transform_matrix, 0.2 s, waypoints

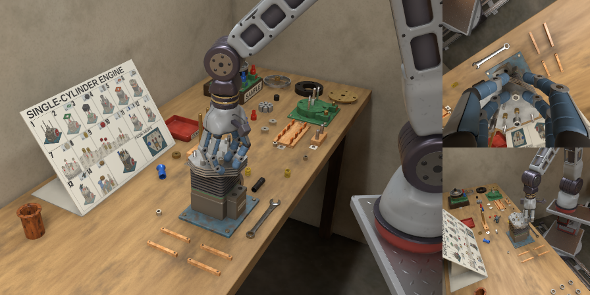R 699 -123 188, 1 0 -100, 88 48 0, 21, tips 18 -19 147, 18 19 147, -18 18 146, -18 -19 146. Base. Camera 752 756 761, -4 -85 -52, -100 5 0
matrix: -0.483 0.876 0.005 0.699 0.876 0.483 -0.002 -0.123 -0.004 0.004 -1.000 0.188; gripper: 0.021; thumb: 0.018 -0.019 0.147; index: 0.018 0.019 0.147; middle: -0.018 0.018 0.146; ring: -0.018 -0.019 0.146
base: 0.000 0.000 0.000

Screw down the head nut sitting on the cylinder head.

matrix: -0.431 0.902 0.002 0.699 0.902 0.431 0.003 -0.123 0.001 0.003 -1.000 0.188; gripper: 0.014; thumb: 0.018 -0.014 0.147; index: 0.018 0.014 0.147; middle: -0.018 0.014 0.146; ring: -0.018 -0.014 0.146
